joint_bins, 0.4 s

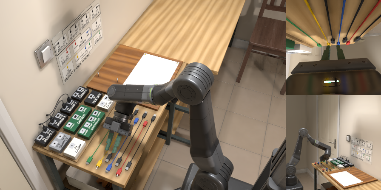R joints 8 27 90 51 79 64, 474 70 41, 0 77 -64, -100 -1 0, 21. Torso joints 251. Base. Camera 99 615 1045, 27 -63 -72, -91 -40 1

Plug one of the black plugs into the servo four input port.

124 135 133 132 117 121 48 128 128 128 128
